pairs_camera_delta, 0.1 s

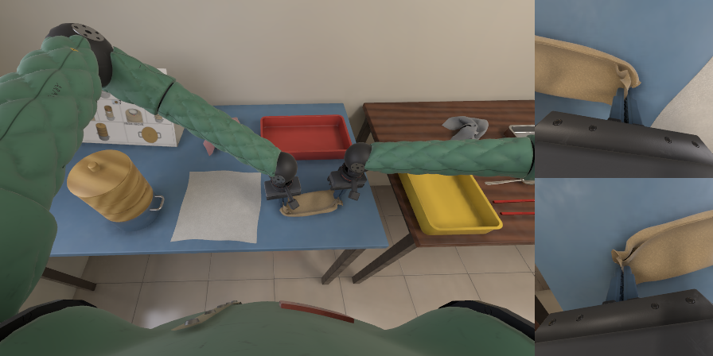R 255 61 858, -7 57 82, -99 8 -14, 3. L 55 86 840, 7 56 83, -99 15 -2, 3. Base. Head 0 55. Camera 755, 0 -57 -82

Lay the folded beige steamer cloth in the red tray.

R: position x=+1 y=-4 z=-3 grip=-1 | L: position x=+0 y=-5 z=-4 rotation rx=+0.0 ry=+0.0 rz=+0.1 grip=-1 | base forward=+0 left=+0 turn_left=+0.0
